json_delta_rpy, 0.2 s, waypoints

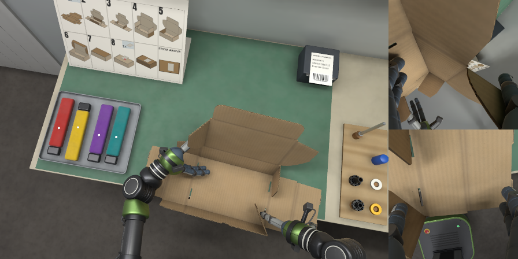R 522 -169 812, 21 -2 -98, -9 -100 0, 126, tips 0 -75 146, 12 74 147, -12 73 147. L 684 116 835, 47 -80 -37, 69 8 72, 126, tips 0 75 145, 12 -74 146, -12 -74 147. Base. Camera 509 127 1760, 25 4 -97, 18 -98 1

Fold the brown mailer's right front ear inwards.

{"right": {"position": {"x": -1.4, "y": 5.9, "z": -0.7}, "rotation": {"roll": 0.3, "pitch": 0.8, "yaw": 0.0}, "thumb": {"thumb_x": 0.0, "thumb_y": -1.3, "thumb_z": -0.5}, "index": {"index_x": 0.0, "index_y": 0.6, "index_z": 0.2}, "middle": {"middle_x": 0.0, "middle_y": 0.3, "middle_z": -0.1}}, "left": {"position": {"x": 0.0, "y": 0.1, "z": -1.4}, "rotation": {"roll": 0.3, "pitch": -0.6, "yaw": 0.0}, "thumb": {"thumb_x": 0.0, "thumb_y": -0.7, "thumb_z": 0.3}, "index": {"index_x": 0.0, "index_y": -3.0, "index_z": -1.4}, "middle": {"middle_x": 0.0, "middle_y": -0.1, "middle_z": 0.0}}, "base": {"forward": -0.2, "left": 0.0, "turn_left": 0.0}}
